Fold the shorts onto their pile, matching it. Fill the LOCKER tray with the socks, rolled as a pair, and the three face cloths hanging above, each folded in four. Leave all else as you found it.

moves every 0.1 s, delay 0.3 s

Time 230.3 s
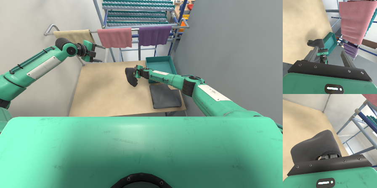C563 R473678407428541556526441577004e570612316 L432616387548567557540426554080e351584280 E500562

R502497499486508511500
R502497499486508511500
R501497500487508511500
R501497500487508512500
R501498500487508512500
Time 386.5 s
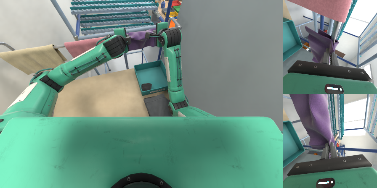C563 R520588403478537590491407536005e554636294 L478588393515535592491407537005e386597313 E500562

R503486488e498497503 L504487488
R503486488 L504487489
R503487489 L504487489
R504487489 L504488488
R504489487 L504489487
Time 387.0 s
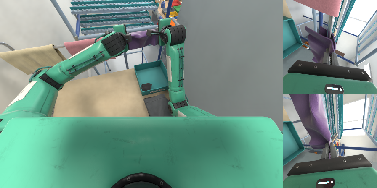C563 R521581397478537590491407536005e553635295 L479582387515535592491407537005e387595314 E500562

R504490485499500500500 L504490485
R504491485 L504491484499500500500
R504491485 L505491485
R504492485499500500500 L505492485
R504493485e498499501 L504493485499500500500
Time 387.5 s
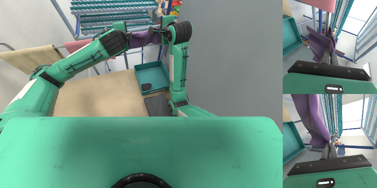C563 R523576391478538590491407537005e553634296 L481576381515535592491407537005e388593316 E500562

R504496485499500499500e498501499 L503496486
R504500485499500499500 L504500486499500500500
R504502485498500500500 L504502485498500499500
R505503486498500500500 L504502485
R505502486 L504502486498500500500
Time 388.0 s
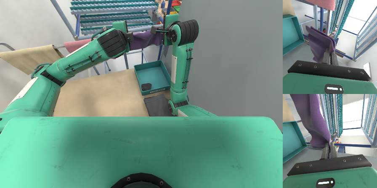C563 R525573383478540589490408538005e553634296 L483573373515537592491408538005e390592318 E500562

R504502487499500500500 L504502487
R503501491499500500500 L502501491
hold
R500499499 L500500499
hold
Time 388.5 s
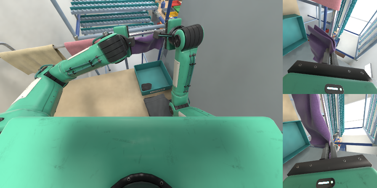C563 R526574377478542588490409540005e554636294 L484575366516539591490409541005e392594318 E500562

hold
hold
hold
R500499498
hold
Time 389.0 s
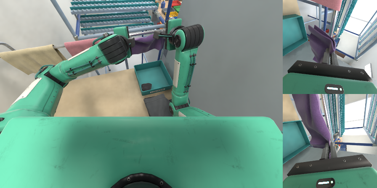C563 R527574377478542588490409541005e555636294 L484575366516539591490409541005e393594318 E500562

hold
hold
hold
hold
hold
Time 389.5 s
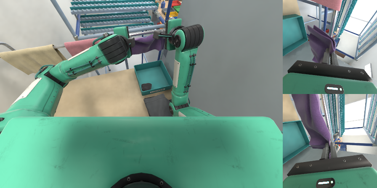C563 R526574376478542588490409541005e555636294 L484575366516539591490409541005e393594318 E500562

hold
hold
hold
hold
hold
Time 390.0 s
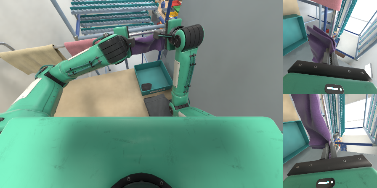C563 R526574376478542588490409541005e555636294 L484575366516539591490409541005e393594318 E500562

hold
hold
hold
hold
hold
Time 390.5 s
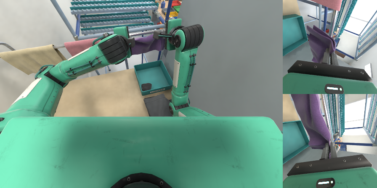C563 R526574376478542588490409541005e555636294 L484575366516539591490409541005e393594318 E500562

hold
hold
hold
hold
hold
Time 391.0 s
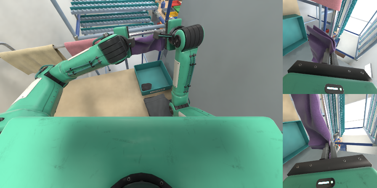C563 R526574376478542588490409541005e555636294 L484575366516539591490409541005e393594318 E500562

hold
hold
hold
hold
hold
hold
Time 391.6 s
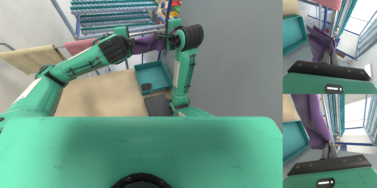C563 R526574376478542588490409541005e555636294 L484575366516539591490409541005e393594318 E500562

hold
R494514496498500499500 L494513496498500499500
R488528494497500499500e496513480 L487527494497500499500
R484534493497500499500e494516475 L483534493497500499500
R483533493496500499500e495513477 L482534492496500499500
R484534494496500499500e497512478 L483534493496500499500
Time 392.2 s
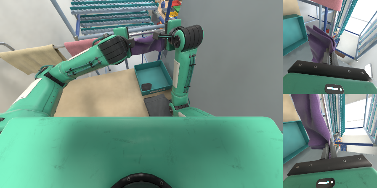C563 R525577376478543588489410542005e554637292 L483577366516540590490410542005e391595317 E500562

R486534494496500499500e497511478 L484534494496500499500
R487534494496500499500e497510478 L485534494496500499500
R486533493496500499500e498509479 L484533493496500499500
R486533493496500499500e498509479 L484533492496500499500
R486533493497500500500e498508480 L484533492496500500500
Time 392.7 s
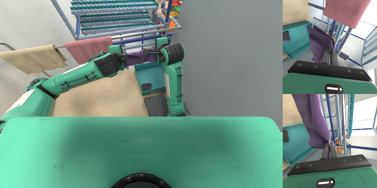C563 R518594374479549585488413547005e552645279 L475594364517545588488413547005e379603304 E500562

R484533493497499500500e497507480 L482532493497500500500
R482532493 L481531494498500499500
R480531493498500499500 L480530493498500499500
R480531493 L480530492498500500500e481495476
R480531493498500500500 L479531493498500500500e482493477
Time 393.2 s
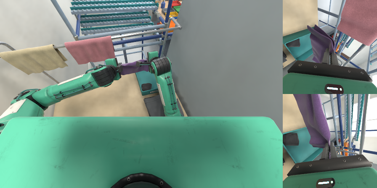C563 R509614371480555581487416553005e551649267 L465615360517551584487416553005e368606290 E500562

R480531494498500500500 L479531494498500500500e484494478
R480530494498500500500 L480531494498500500500
R480530493498500500500 L480531494498500500500
R480530493498500499500 L480531494498500499500
R480531493498500499500 L480530494498500499500
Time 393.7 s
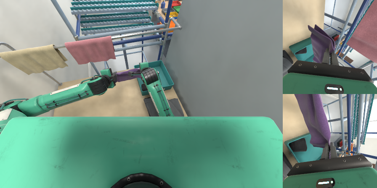C563 R497632368480558579486418556005e548652258 L453632358518553583486418556005e358604276 E500562

R480530493498500500500e490500489 L480530493498500500500
R480530493498500500500e491500491 L480530493498500500500
R480530493498499500500e502500501 L480530493498500500500
R480531493498499500500e505500505 L480530493498500499500
R481531493498500500500e498500501 L481530493498500499500
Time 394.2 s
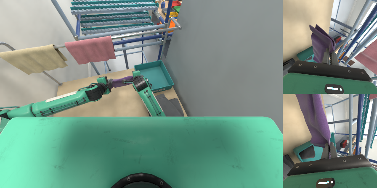C563 R487647366481560578485420558005e544652251 L443647355518556581485420558005e352602266 E500562

R481531493498500500500e498500504 L481531493498500500500
R480530493498500499500e502499510 L479531493498500500500
R483528494498500499500 L481528494498500500500
R490518496 L489517496498500500500
L497505497
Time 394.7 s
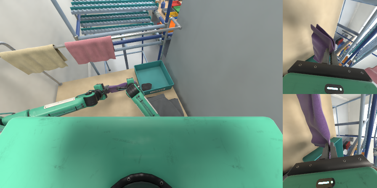C563 R474666362481563575485422561005e543652251 L430666352519558579485422561005e349601259 E500562

hold
hold
hold
hold
hold
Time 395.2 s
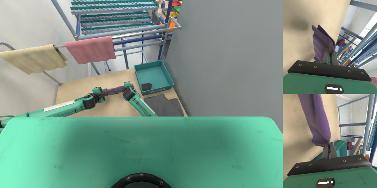C563 R469674361482564574484423562005e543652253 L425674350519560578485424563005e349601256 E500562

R501499500
hold
hold
hold
hold
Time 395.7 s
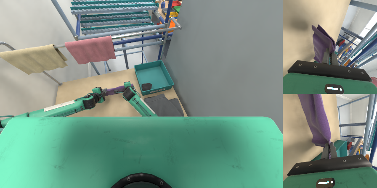C563 R469674361482564574484423562005e543652253 L425674350519560578485424563005e349601256 E500562

hold
hold
R501505497 L502505498
R502511495 L502511496
R502514495 L502514495
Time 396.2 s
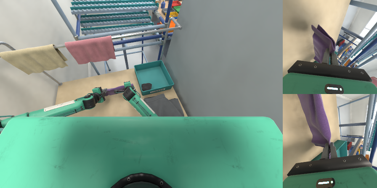C563 R469674361482564574484423562005e543652253 L425674350519560578485424563005e349601256 E500562

R502514495 L501514495
R502513495 L502513495
R502513495 L502512495
R502511493 L503511492
R503508491 L504509490
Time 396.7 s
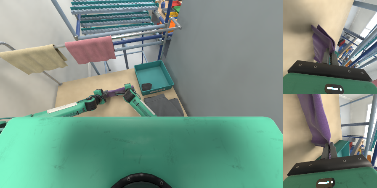C563 R469680360482564574484423562005e544652251 L425680349519560578485424563005e351604255 E500562

R503508489 L503509489
R503508489499500500500 L503508488e501502498
R503508489 L503508489499500500500
R504508490 L503508489
R504509489 L503509489
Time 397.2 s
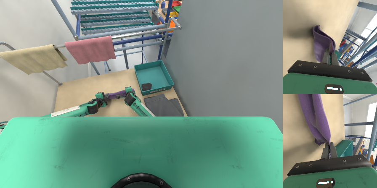C563 R470686356482564574484423562005e545653248 L426686345519560578485424563005e352608253 E500562

R504508489499500500500 L503508489
R504508489 L503508489499500500500
R503509489 L504508489
R503509489 L504508490
R503508490 L504507489
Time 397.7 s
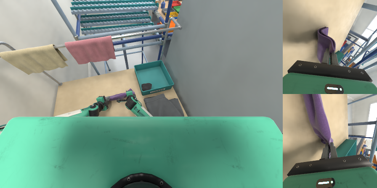C563 R472691351482565573484424563005e547654243 L428691340519560577484424563005e353610250 E500562

R504507490499500499500 L504507489
R504507489 L503507489499500500500
R504507489 L503508489
R503507489 L503508489
R503507489 L503508489
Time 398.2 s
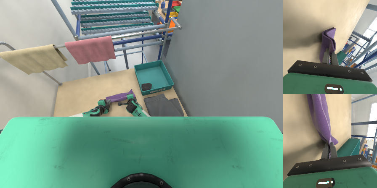C563 R473696345482566573484425564005e549654239 L429696335519561577484425564005e354612248 E500562

R503508489499500500500 L504507489499500499500
R504508489 L504507489
R504508489 L504507489
R504508488 L504508488
R504508487 L504508488
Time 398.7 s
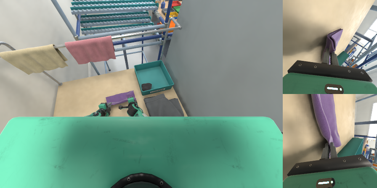C563 R474700340482566573483425564005e550654235 L430700329519562576484425564005e356615245 E500562

R504508487 L503508487
R503508488 L503508488
R502505492 L503505492
hold
R501500499 L501500498
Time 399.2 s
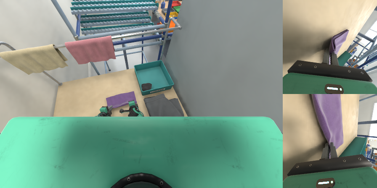C563 R476705335482567572483426565005e552654230 L432705324520562576484426565005e357617241 E500562

hold
R501499499500500500514 L501500499499500500515
R501497500500500500513 L500498500499500500513
R501496502 L501499499
R501498501 L501500498
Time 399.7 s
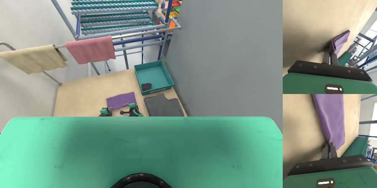C563 R476707332482567572484426565005e552654229 L432707321520561576484425564005e358618240 E500562

hold
hold
hold
R502498494 L501500493
R503498490 L501500488
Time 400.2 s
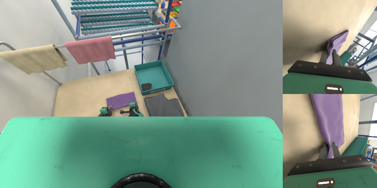C563 R476706333482567572483426565018e552654229 L432705322520562576484425564017e357617240 E500562

R504499488 L500499486
R504499488 L500499486e497496498
R503498489 L501499487
R503498490 L501499488
R504499489 L501498488
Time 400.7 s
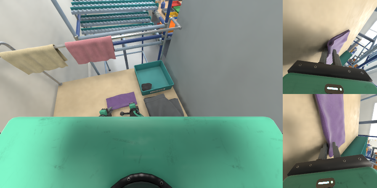C563 R477706329482567572483426565018e554654227 L432705318520562576484426565018e357617239 E500562

R504499489 L501498489
R503498493
L501499497
hold
hold
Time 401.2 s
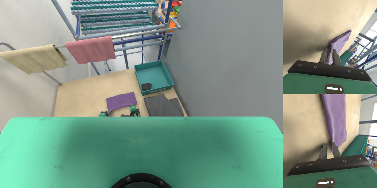C563 R479705324482567572483426565018e556654222 L432705312520562576484426565018e356615237 E500562

R507490502496503502538 L504492500500500500532
R514481504491506503500 L506486501
R516478505490506503500 L506483502
R515478506490506503500 L506483501
R515477506490507503500 L506484501
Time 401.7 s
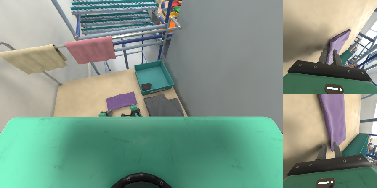C563 R481702324483569570487428568035e556654221 L433703313520562576484426565033e355615236 E500562

R515477506489507503500 L505484502
R515478505489507503500 L506483502
R514479505491506503500 L506484501
R510486502495504502500 L504490500
L502496499
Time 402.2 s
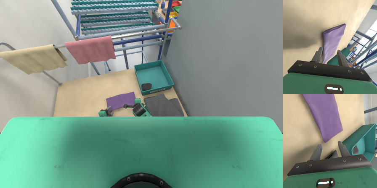C563 R489690328486581557500443582056e555654224 L435695314520562576484426565050e353612238 E500562

hold
hold
hold
L501498501
L501495506501499501500
